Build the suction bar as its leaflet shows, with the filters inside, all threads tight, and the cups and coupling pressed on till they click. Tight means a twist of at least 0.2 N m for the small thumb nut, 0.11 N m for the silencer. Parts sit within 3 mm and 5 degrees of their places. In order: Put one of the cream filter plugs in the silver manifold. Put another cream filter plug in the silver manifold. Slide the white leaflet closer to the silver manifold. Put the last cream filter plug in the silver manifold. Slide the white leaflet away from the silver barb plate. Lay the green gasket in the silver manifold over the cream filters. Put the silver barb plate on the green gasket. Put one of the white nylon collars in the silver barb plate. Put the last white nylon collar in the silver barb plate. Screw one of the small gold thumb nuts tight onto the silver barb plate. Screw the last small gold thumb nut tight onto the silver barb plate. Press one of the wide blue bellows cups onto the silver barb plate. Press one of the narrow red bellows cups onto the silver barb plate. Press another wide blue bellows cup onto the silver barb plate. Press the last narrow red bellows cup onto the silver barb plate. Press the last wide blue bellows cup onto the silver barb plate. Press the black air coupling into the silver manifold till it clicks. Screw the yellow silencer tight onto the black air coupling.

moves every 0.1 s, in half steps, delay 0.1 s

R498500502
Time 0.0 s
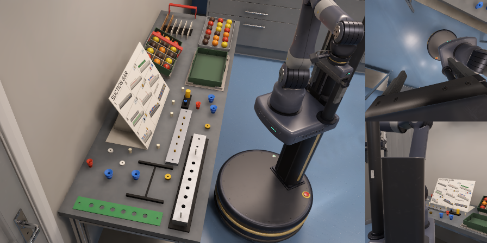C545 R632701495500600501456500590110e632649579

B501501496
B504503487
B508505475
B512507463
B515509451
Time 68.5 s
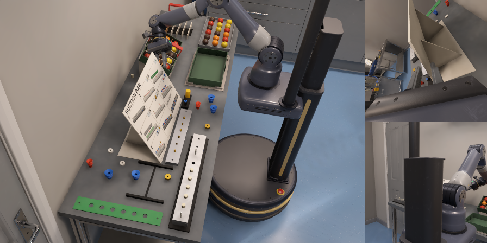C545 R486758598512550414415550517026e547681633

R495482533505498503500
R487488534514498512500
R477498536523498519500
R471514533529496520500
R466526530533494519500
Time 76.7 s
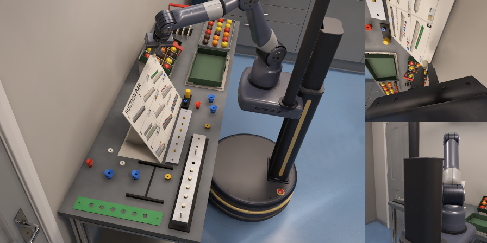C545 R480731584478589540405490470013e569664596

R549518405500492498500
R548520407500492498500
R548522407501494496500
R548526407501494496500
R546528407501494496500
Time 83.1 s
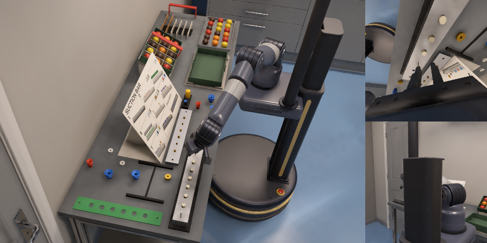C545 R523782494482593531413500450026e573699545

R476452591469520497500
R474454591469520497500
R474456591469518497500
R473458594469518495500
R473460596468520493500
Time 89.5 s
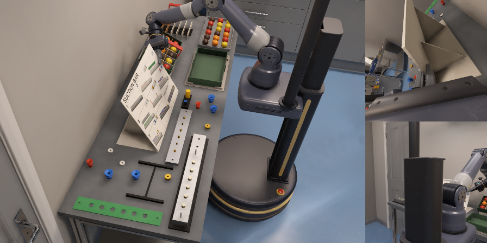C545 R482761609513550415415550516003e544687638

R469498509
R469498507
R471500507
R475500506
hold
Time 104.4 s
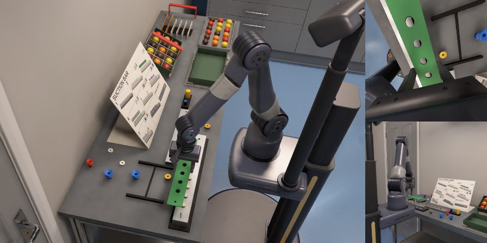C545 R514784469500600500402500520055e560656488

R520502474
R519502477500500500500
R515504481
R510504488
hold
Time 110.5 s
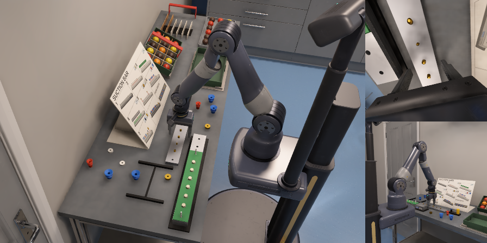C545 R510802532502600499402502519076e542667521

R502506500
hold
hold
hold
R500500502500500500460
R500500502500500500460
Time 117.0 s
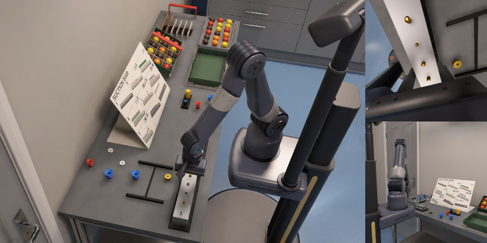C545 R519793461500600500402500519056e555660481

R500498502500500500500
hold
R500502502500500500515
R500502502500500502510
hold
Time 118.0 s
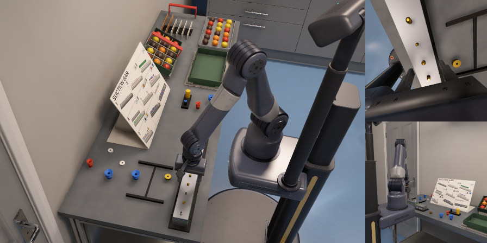C545 R520791461500600500402500519066e555659481

R484458511500506500500
R453466524500512500500
R421476537500516500500
R404488544500520500500
R404498544500520500500
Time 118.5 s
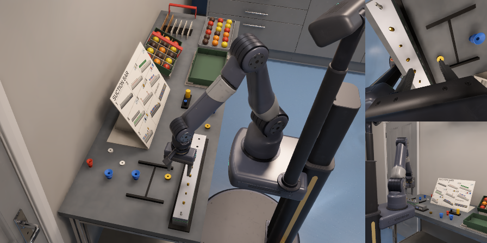C545 R507782467500600499404500529066e557657487

R404506544500520500500
R402510544502520500500
R402512544502520502500
R404516544500520502500
R408520543500520502500
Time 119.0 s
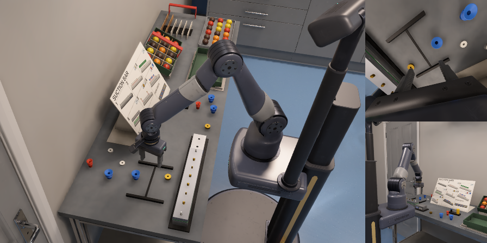C545 R479785478501600500412501547066e540666491

R408524543500520502500
R408530543500520502500
R413534538500520502500
R434536529500516502500
R460532519500512502500
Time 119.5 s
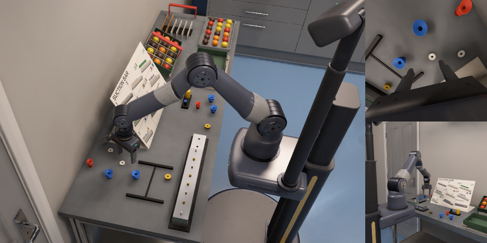C545 R454793489501600500422501563066e523682496

R483522509
R497510505
hold
hold
hold
hold
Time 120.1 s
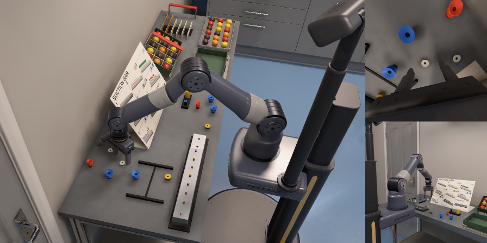C545 R450797491500600500424500566066e518688497

hold
R502498500
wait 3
R504514497500502500500
R503530495
R503530495
R502520498
R502514500
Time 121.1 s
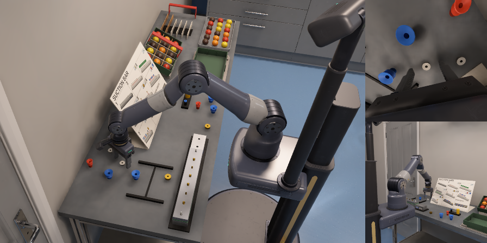C545 R451802490500600500425500566066e516691496

R502506502
hold
R502498502
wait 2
R502498502500500500460
R502498502500500500460
R502498502498500500460
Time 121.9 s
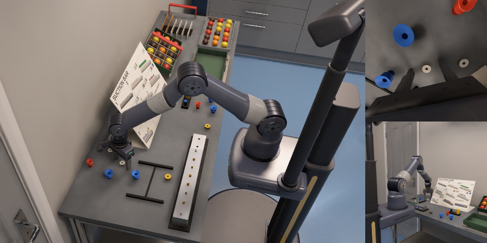C545 R450804490500600500425500566066e516692496

hold
R502498500500500500500
R502498500500500500460
R502498502500500500460
hold
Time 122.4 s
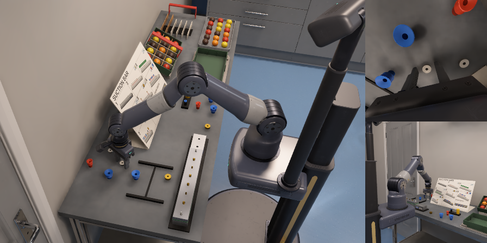C545 R450805490500600500425500566039e516692496

hold
hold
hold
hold
R505486495
R512464488500500500490
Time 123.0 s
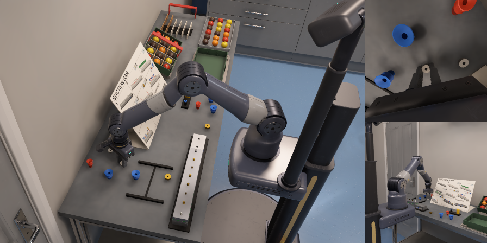C545 R451804490500600500425500566020e516692496

R530448471
R550444447
R563446429
R569454424
R570462422
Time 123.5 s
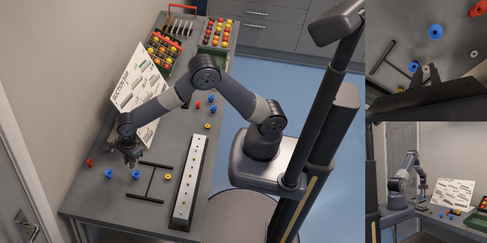C545 R462791477500600500425500566020e525680491

R572466419
R572468421
R572470419
R574474417
R574478417
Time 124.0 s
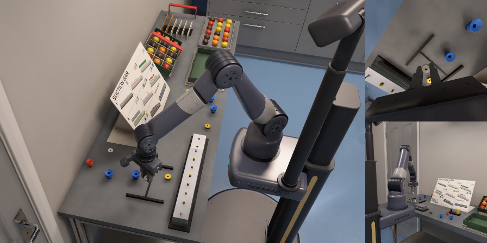C545 R481783454500600500425500566020e539669481

R574480419
R574482419
R574488419
R574496417
R565506429
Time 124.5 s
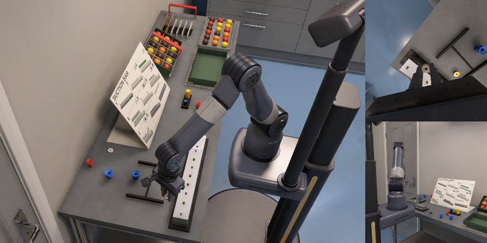C545 R501779432500600500425500566020e551665472

R547516450
R526520472
R512514488
R504506499
hold
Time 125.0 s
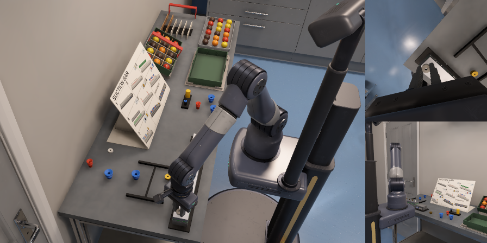C545 R510782421500600500425500566020e554666465

hold
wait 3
R498500502
hold
hold
hold
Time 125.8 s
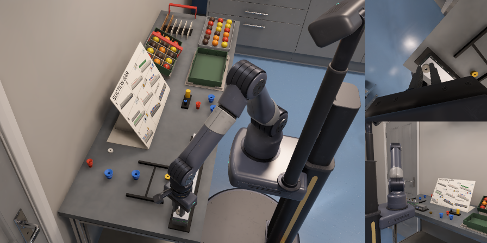C545 R510783422500600500425500566020e554666465

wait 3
R509500509
R515504516
R512512514
R505518507
R503520504
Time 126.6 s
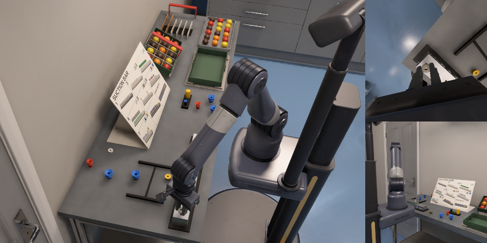C545 R512785424500600500425500566020e555665466

R502518502
R502518502
R500516502
R500510502
hold
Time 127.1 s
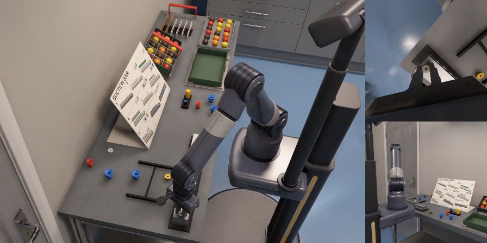C545 R512789424500600500425500566020e552668464

hold
R502502502500500500522
hold
R500500502
hold
hold
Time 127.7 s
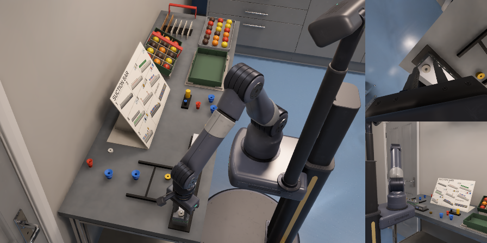C545 R512790424500600500425500566041e552668463

hold
R500490502
R500474502500498500500
R487460510500492502500
R464456526502484502500
R438462542504476501500
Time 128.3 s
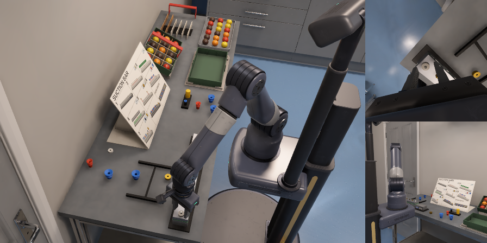C545 R511785425500600500423500564042e554666466

R421476553504472501500
R415488560504472501500
R413494563504472501500
R413496563504470501500
R413498563506470501500
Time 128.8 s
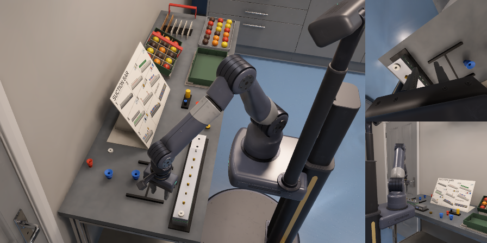C545 R490779438499600503410498543042e546667472

R415502562506472501500
R415506562504470499500
R415506564504470499500
R416506566506472501500
R417508566506472501500
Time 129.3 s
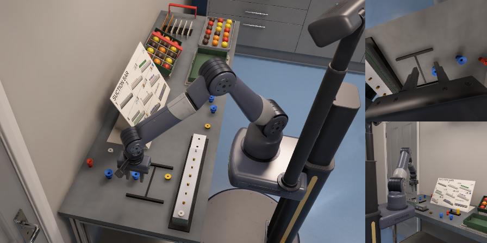C545 R466780455498600507401497516042e533675478

R421510565506470501500
R422512569506470499500
R422514569504472499500
R425516573504472499500
R432518578506472499500
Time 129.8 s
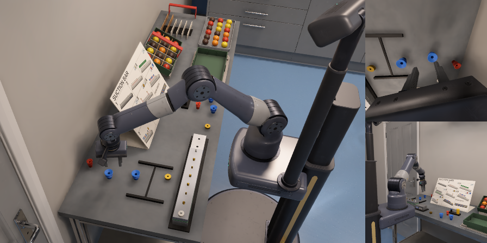C545 R443784474497599511401498488042e519689485

R449520575506474499500
R477524569504482501500
R498522561502490502500
R511522553
R514522550
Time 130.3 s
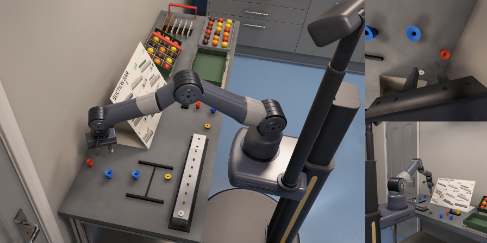C545 R432790493495599514405500468042e512698494

R514520548
R514520546
R513518541
R511512529
R507504517
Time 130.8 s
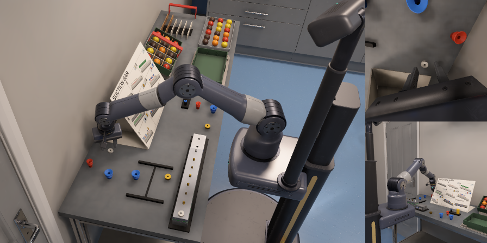C545 R435796505495599514405500468042e512697500

R503500508
hold
hold
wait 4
R504498499
hold
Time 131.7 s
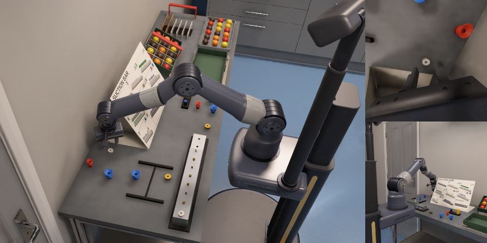C545 R436797507495599514405500468042e512697501

hold
hold
R500514502500498500500
R498530500
R500532502
R500522502
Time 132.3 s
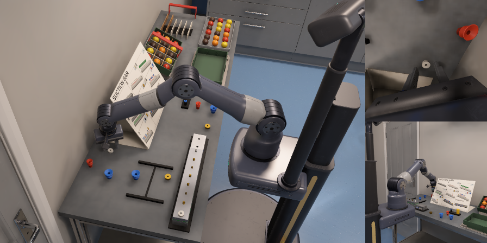C545 R436801507495599514405500467042e511699501

R502510502
R502506502
hold
hold
hold
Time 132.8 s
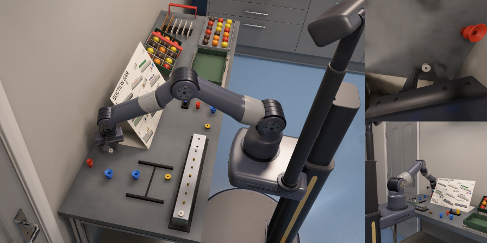C545 R435804507495599514405500467042e510701501

R502498502500500500470
hold
hold
hold
hold
hold
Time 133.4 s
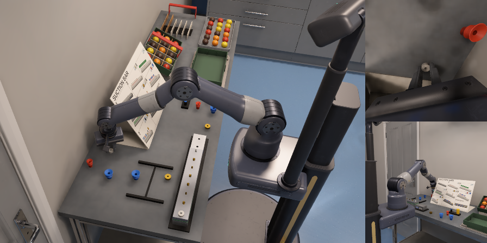C545 R436804507495599514405500467020e510701501

R504486497
R505468495
R502464475
R494478440500496500500
R510484421500494500500
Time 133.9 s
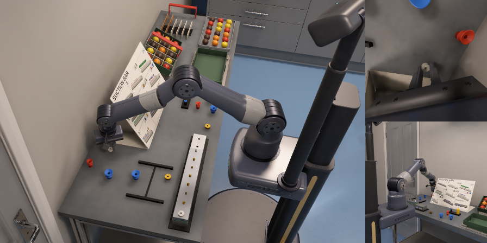C545 R435799503495599514406500467020e512699500

R545480426500492500500
R576472445498492502500
R596472468498492500500
R603474485500494498500
R604474493500494498500
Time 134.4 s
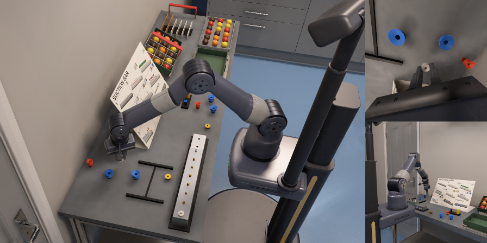C545 R452793488493599514408499460020e521685491

R607476497500492500500
R608478503500492500500
R608480505500494498500
R606482505500494498500
R606484507500494498500
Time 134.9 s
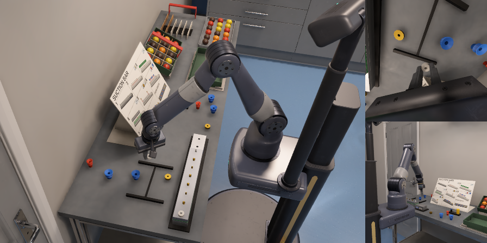C545 R481787488493599513411499454020e539667492

R608488507500494498500
R608490507500492500500
R607490509500492500500
R605490513500494498500
R604490520500494498500
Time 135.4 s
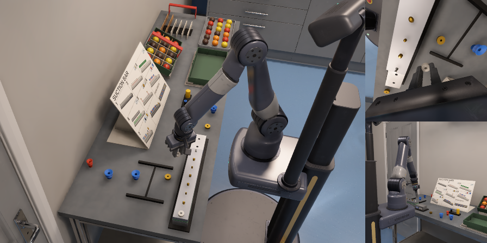C545 R510784490492599513414499448020e558656493

R591490524500494500500
R567490526500494500500
R540492522
R518494513
R507496505
